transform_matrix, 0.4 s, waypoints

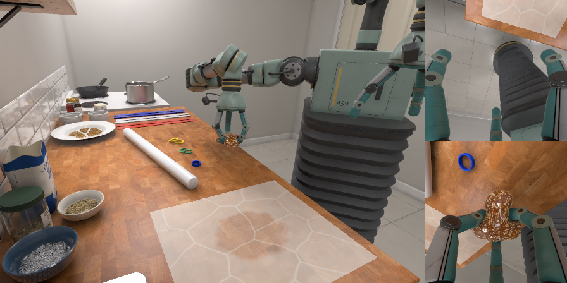R 299 -372 86, 16 5 -99, -79 61 -9, 38, tips 0 -23 147, 24 13 148, -26 16 148. L 445 12 244, 0 0 -100, 0 -100 0, 142, tips 0 82 147, 71 -41 147, -71 -41 147. Camera 986 -176 361, -87 -32 -37, -35 94 2
right matrix: -0.592 -0.790 0.157 0.299 -0.794 0.605 0.051 -0.372 -0.136 -0.094 -0.986 0.086; gripper: 0.038; thumb: 0.000 -0.023 0.147; index: 0.024 0.013 0.148; middle: -0.026 0.016 0.148
left matrix: 1.000 0.002 -0.002 0.445 0.002 -1.000 0.000 0.012 -0.002 0.000 -1.000 0.244; gripper: 0.142; thumb: 0.000 0.082 0.147; index: 0.071 -0.041 0.147; middle: -0.071 -0.041 0.147

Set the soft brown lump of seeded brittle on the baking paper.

right matrix: -0.557 -0.827 0.074 0.456 -0.828 0.560 0.027 -0.317 -0.064 -0.047 -0.997 0.083; gripper: 0.024; thumb: 0.000 -0.021 0.147; index: 0.021 0.012 0.146; middle: -0.023 0.013 0.146
left matrix: 1.000 0.002 -0.001 0.445 0.002 -1.000 0.000 0.011 -0.001 0.000 -1.000 0.244
